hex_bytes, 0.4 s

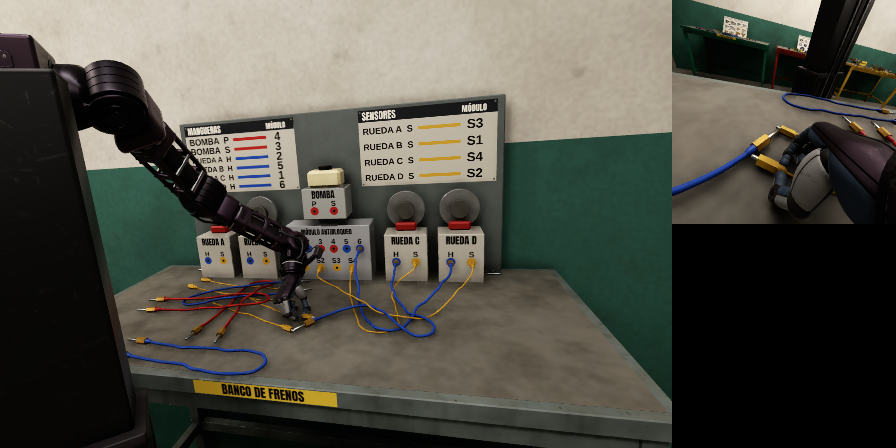R -115 426 844, 38 89 -27, -59 0 -81, 1, tips 15 27 90, 17 44 91, 6 36 55, -8 34 50, -18 33 45. Base. Camera 423, -2 22 97, 100 7 0

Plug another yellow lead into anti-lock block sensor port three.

7FF8007FB800800800FFF7FF80D7FA8017F27F58008077F380180C7F27FF80D7F4800800800
